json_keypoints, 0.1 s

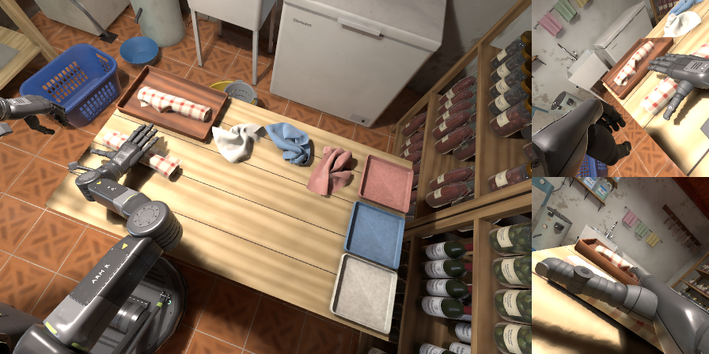R 572 4 0, 46 -3 -88, 88 -6 47, 96, tips 123 5 34, 27 143 97, 4 156 99, -17 145 98, -39 125 83. L 515 206 131, 0 0 -100, -96 27 0, 26, tips 15 -26 124, 21 -67 125, 4 -68 125, -13 -68 121, -28 -69 109. Base. Camera 290 -490 858, 39 4 -92, 33 -94 9
{"right": {"points": [516.1, 7.9, 106.0, 520.7, 7.8, -27.2, 623.1, 0.5, 26.9], "thumb": [122.8, 4.6, 33.7], "index": [26.8, 143.3, 96.5], "middle": [4.5, 156.1, 99.0], "ring": [-17.4, 144.5, 97.8], "little": [-39.4, 124.7, 83.3]}, "left": {"points": [515.3, 206.1, 251.0, 492.8, 212.6, 131.0, 537.6, 200.2, 130.9], "thumb": [15.0, -26.1, 124.0], "index": [21.0, -67.2, 125.1], "middle": [3.5, -67.8, 125.2], "ring": [-12.7, -67.8, 121.3], "little": [-27.6, -69.5, 109.4]}, "base": [0.0, 0.0, 0.000]}

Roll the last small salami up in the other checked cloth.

{"right": {"points": [458.2, 11.0, 106.1, 462.8, 10.9, -27.1, 565.2, 3.6, 26.9], "thumb": [122.8, 3.8, 33.3], "index": [26.8, 143.1, 96.6], "middle": [4.5, 156.8, 97.7], "ring": [-16.8, 144.2, 98.1], "little": [-39.3, 126.4, 80.7]}, "left": {"points": [514.0, 205.6, 251.9, 491.5, 212.1, 131.9, 536.5, 199.7, 131.9], "thumb": [15.4, -25.3, 124.3], "index": [21.0, -67.3, 125.1], "middle": [3.5, -67.8, 125.1], "ring": [-12.7, -67.9, 121.2], "little": [-27.9, -69.2, 109.3]}, "base": [-0.1, 0.1, 0.000]}
